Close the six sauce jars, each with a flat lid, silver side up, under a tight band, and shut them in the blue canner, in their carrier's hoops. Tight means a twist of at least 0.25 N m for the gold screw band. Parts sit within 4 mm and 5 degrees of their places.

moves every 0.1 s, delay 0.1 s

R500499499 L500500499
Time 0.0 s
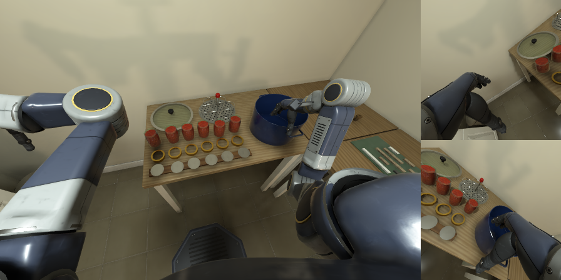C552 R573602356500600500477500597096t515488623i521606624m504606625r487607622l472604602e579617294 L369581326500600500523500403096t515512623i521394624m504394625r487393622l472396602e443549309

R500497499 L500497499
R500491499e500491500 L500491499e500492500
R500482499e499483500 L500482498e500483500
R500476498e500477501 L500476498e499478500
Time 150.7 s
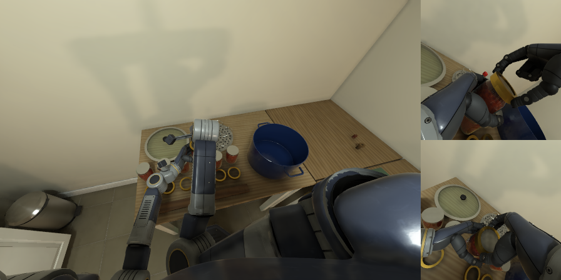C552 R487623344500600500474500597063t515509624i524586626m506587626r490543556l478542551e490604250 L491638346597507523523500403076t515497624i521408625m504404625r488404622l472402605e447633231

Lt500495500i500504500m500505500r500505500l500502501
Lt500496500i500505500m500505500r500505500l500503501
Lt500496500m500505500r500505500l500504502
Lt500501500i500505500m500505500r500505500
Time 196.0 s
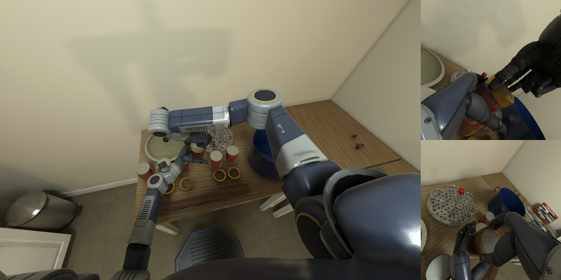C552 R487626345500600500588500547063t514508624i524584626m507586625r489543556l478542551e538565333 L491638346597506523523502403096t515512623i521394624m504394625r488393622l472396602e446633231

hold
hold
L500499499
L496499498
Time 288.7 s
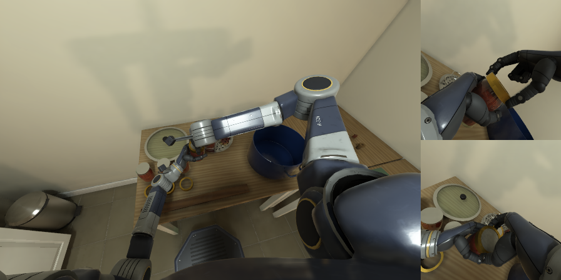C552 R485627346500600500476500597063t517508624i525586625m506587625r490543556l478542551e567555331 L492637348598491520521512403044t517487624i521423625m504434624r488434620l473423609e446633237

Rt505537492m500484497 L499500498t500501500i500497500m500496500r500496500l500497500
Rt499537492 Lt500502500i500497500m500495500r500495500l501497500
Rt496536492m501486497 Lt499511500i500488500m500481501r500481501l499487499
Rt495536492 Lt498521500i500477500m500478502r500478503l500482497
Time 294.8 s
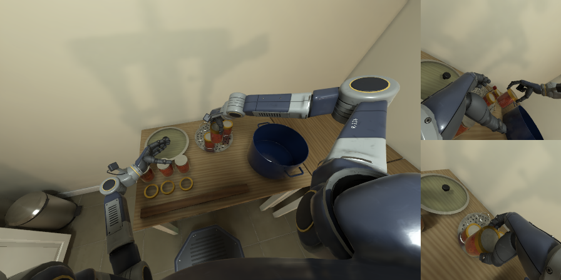C552 R511627376502600500456501590063t515508625i524586626m506587626r490543556l478542551e589550322 L454627339596506526526501403096t515512623i521394624m504394625r488393621l473397603e448633232

R524502526501494500500 L497496498500500501500
R518507518
R508508508500498500500e498506502 L500500499500500500500
R502506502
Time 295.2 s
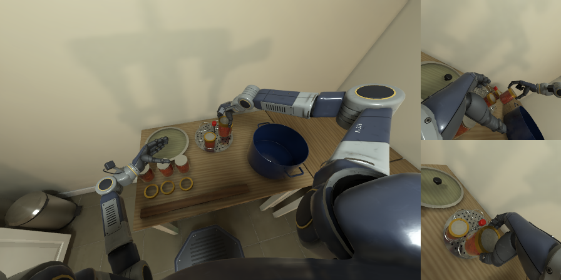C552 R521630387502600500450501586063t515508625i524586626m506587626r490543556l478542551e593554319 L453626339596507526526500404096t515512623i521394624m504394625r488393621l472397603e448633233

R499503499 L499499498
R499501498
hold
hold
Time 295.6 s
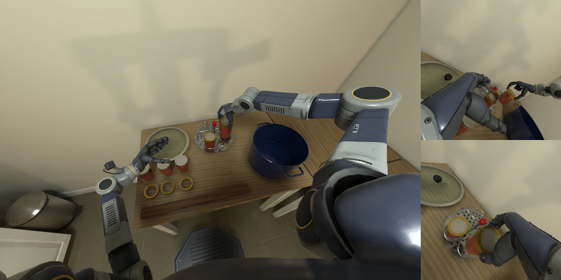C552 R521632388502600500449501586063t515508625i524586626m506587626r490543556l478542551e593555319 L453626339596507526526500404096t515512623i521394624m504394625r488393621l472397603e448633233

hold
hold
hold
R500496499
R500495499
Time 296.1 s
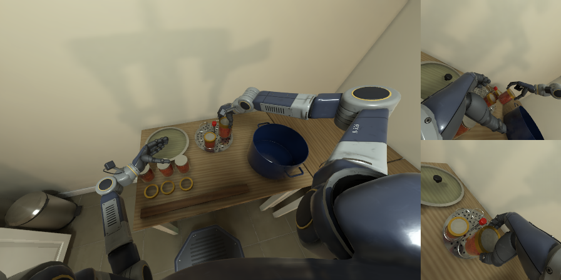C552 R521632388502600500449501586063t515508625i524586626m506587626r490543556l478542551e593555319 L453626339596507526526500404096t515512623i521394624m504394625r488393621l472397603e448633233

hold
R499498498
R499498498
hold
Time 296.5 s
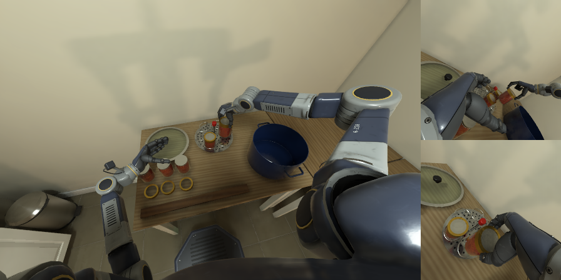C552 R521632388502600500449501586063t515508625i524586626m506587626r490543556l478542551e593555319 L453626339596507526526500404096t515512623i521394624m504394625r488393621l472397603e448633233

hold
hold
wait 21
R500501500501500499500
R500506501
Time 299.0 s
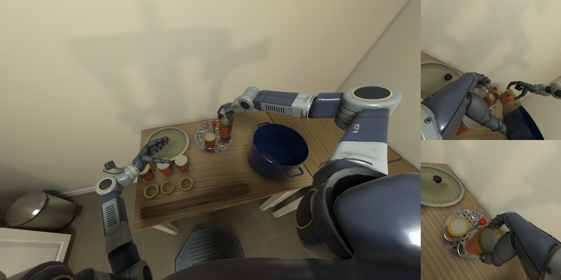C552 R521632388502600500449501586063t515508625i524586626m506587626r490543556l478542551e593555319 L453626339596507526526500404096t515512623i521394624m504394625r488393621l472397603e448633233

R499514501
R500520502
R501525502e494515504
R501527501e493515504
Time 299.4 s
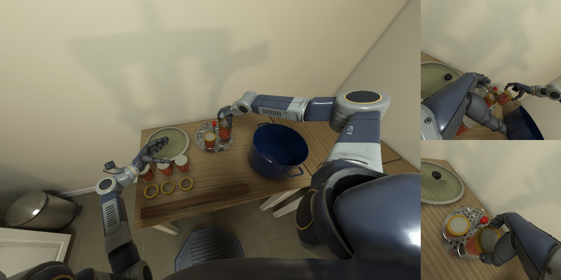C552 R521638389503600500449501586063t515508625i524586626m506587626r490543556l478542551e591559320 L453626339596507526526500404096t515512623i521394624m504394625r488393621l472397603e448633233

R499526499
R499523498
R500520497
R499516498
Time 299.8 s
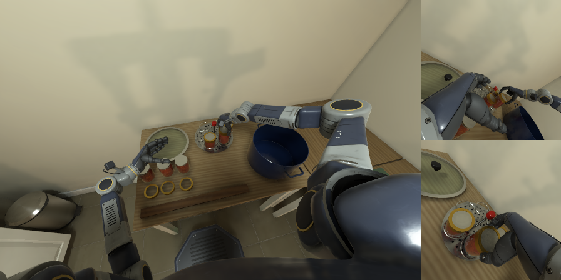C552 R521651389503600500449501586063t515508625i524586626m506587626r490543556l478542551e589566321 L453626339596507526526500404096t515512623i521394624m504394625r488393621l472397603e448633233

R499513499
R499510499e494504503
R499506498e495501503
R499502498e498501501
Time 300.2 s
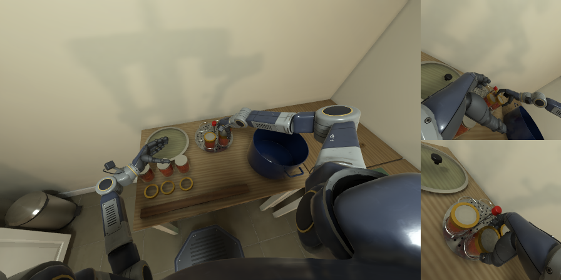C552 R521658389503600500449501586063t515508625i524586626m506587626r490543556l478542551e587570322 L453626339596507526526500404096t515512623i521394624m504394625r488393621l472397603e448633233

Re499502500
hold
R500498499
hold
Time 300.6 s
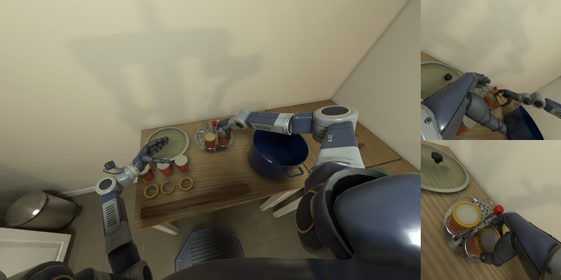C552 R521659389503600501449501586063t515508625i524586626m506587626r490543556l478542551e587571322 L453626339596507526526500404096t515512623i521394624m504394625r488393621l472397603e448633233

hold
hold
hold
hold
Ri497482498m501483497
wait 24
Rt502531495i498485499m501486498
Rt500513499i499494500m500494499
Rt500499500i500501500m500501500
Rt500498500i500502500m500502500
Rt500497500i500503500m500503500
Rt500497500i500504500m500504500
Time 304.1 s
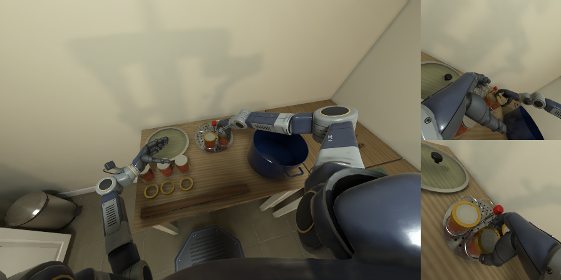C552 R521659389503600501449501586068t515505624i524588625m506588626r490543556l478542551e587571322 L453626339596507526526500404096t515512623i521394624m504394625r488393621l472397603e448633233

Rt500489499i500510500m500509500r500498503l500499503
Ri500510500m500510500r500497504
Rt500493500i500505500m500505500r500498507l501498506
Rl501499503
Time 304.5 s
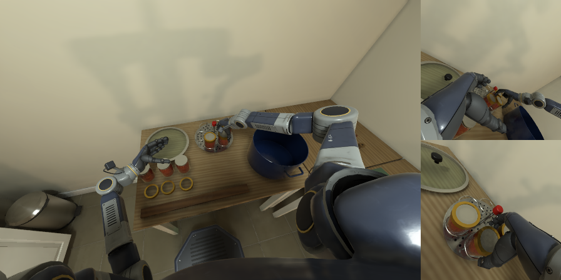C552 R521659389503600501449501586086t515496624i524598626m506597626r490541558l478541553e587571322 L453626339596507526526500404096t515512623i521394624m504394625r488393621l472397603e448633233

Rt500501501r500499503
Rr500500502l500500502
Rt500501500r500500502
R500495499r500500502
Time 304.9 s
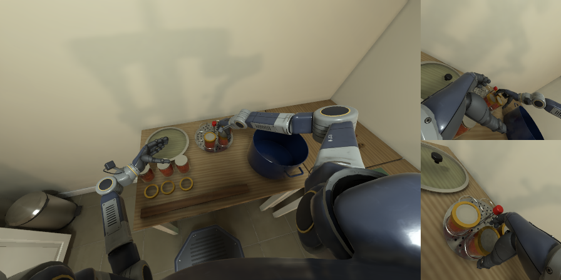C552 R521659389503600501449501586088t515495625i524598626m506598626r490540564l478539557e587571322 L453626339596507526526500404096t515512623i521394624m504394625r488393621l472397603e448633233

R500489499r500500502l500500502
R500479498500502500500
R499469497500504500500
R487466495500506501500l501500501e499481503
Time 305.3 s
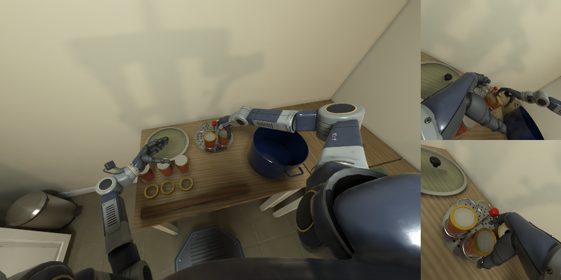C552 R521652389503600501451501587088t515495624i524598626m506598626r490540566l478539559e588568321 L453626339596507526526500404096t515512623i521394624m504394625r488393621l472397603e448633233

R473469491499509501500e488484509
R464484490500510501500e478495513
R462502490500509501500e474508513
R468512491500506501500e477513510
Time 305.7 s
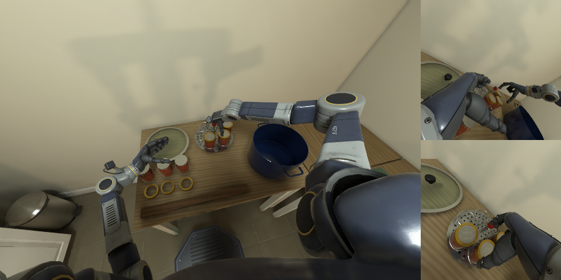C552 R509643386501600500462500593088t515495624i524598626m506598626r490540566l479539560e585562325 L453626339596507526526500404096t515512623i521394624m504394625r488393621l472397603e448633233

R478514493500504501500
R488512496 L501499499
R495509498
R500505499
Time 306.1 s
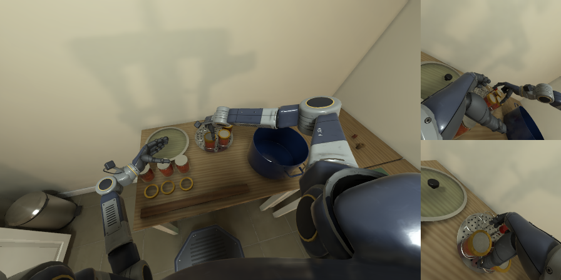C552 R501648384500600500467500595088t515495624i524598626m506598626r490540566l479539560e577568328 L453626339596507526526500404096t515512623i521394624m504394625r488393621l472397603e448633233

hold
R499500499
hold
hold
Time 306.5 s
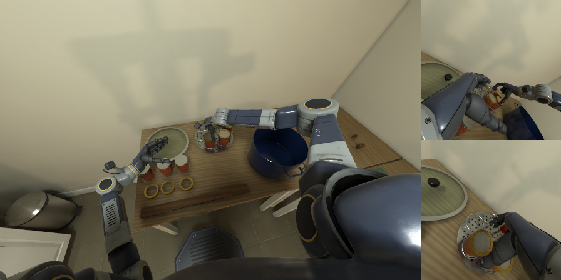C552 R500649384500600500467500594088t515495624i524598626m506598626r490540566l479539560e576569328 L453626339596507526526500404096t515512623i521394624m504394625r488393621l472397603e448633233

hold
hold
hold
R501500499
hold
R501500499
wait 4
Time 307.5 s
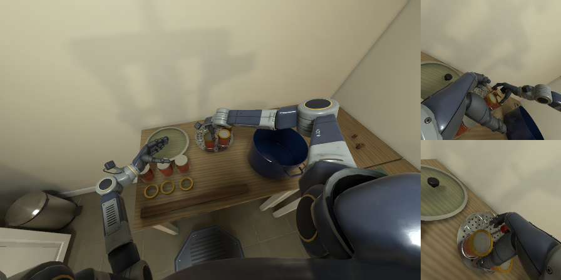C552 R501650384500600500467500594088t515495624i524598626m506598626r490540566l479539560e576569328 L453626339596507526526500404096t515512623i521394624m504394625r488393621l472397603e448633233

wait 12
R499505499
R499510499
R499514499
R499516499e495508500
